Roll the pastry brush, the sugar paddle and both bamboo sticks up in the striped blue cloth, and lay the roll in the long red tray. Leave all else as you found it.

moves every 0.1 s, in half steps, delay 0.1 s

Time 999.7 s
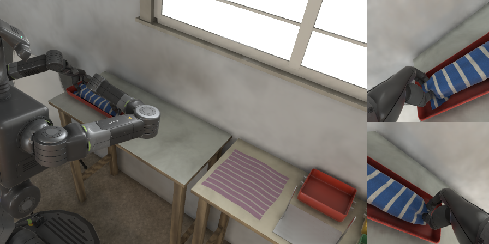C540 R440737548500600500567500575002t515536623i524553626m507554624r490542559l479540553e479688471 L388736585500600499447499415006t516463623i524441625m506442624r490458558l478459553e299709557

Ri499513499r500500502 L501498498t500511500i500492500m500491500
R502498496m500504500r500500502 Lr500500502
R502498496r500500502 L498498499
Rt500500501r500500502
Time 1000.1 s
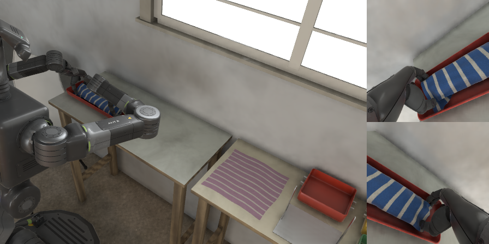C540 R441737547500600500567500575042t515519624i524575625m507575625r490541563l479539559e479688471 L388736585500600499447499415042t515482624i524425625m506425625r490459563l479460559e299709557

Lr500500502
Rr500499501
Rr500499501
hold
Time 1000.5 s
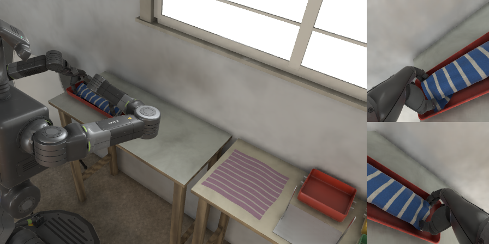C540 R441737547500600500567500575042t515518625i524576625m506575625r490541565l479539559e479688471 L388736586500600499447499415042t515482624i524425625m506425625r490459566l479460559e298709557

hold
R502496496
R504494493 L499496502502500501500
R505492491500502500500 L496492503
R505492491 L495490504
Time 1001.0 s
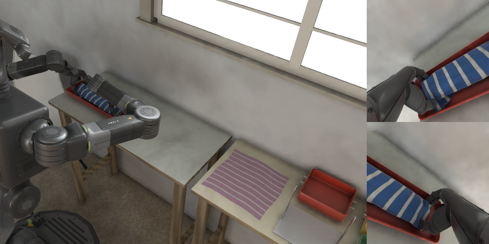C540 R441737547500600500567500575042t515519625i524576625m506575625r490540566l479539559e479688470 L388736586500600500447499415042t515482624i524425625m506425625r490459566l479460559e298709557

R506488492 L494484503
R509484491 L493482505
R509478491 L493478505
R509476491 L494478503
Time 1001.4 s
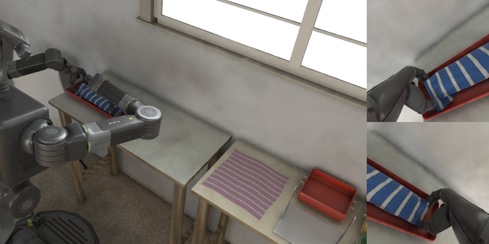C540 R442735546500600500567500574042t515519625i524576625m506575625r490540566l479539559e480687469 L386734587500600500447500415043t515482624i524425625m506425625r490459566l479460559e298708558

R506476494e507482495 L495476502
R505476496499500502500 L496476500
R502474496 L498476499
R502474496 L499476497
